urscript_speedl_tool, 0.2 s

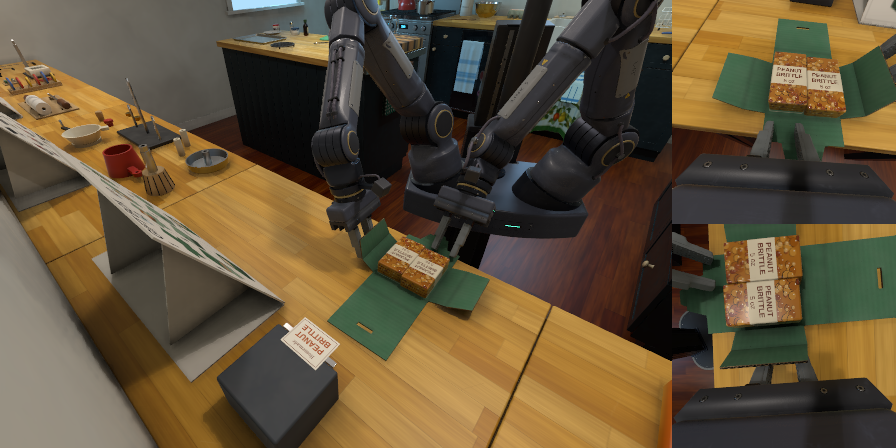R 51 471 513, 26 94 -22, -62 0 -78, 28. L 218 476 513, -43 73 -53, -78 0 62, 30. Base. Camera 1374, -2 62 78, 100 3 0

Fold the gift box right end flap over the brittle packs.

speedl(in_tool([0.039, -0.002, -0.016, 0.02, -0.10, 0.00]), a=5) # right
rq_move(190) # right
speedl(in_tool([0.000, 0.000, 0.000, 0.00, 0.00, 0.00]), a=5) # left
rq_move(187) # left
set_base([0.000, 0.000, 0.00])
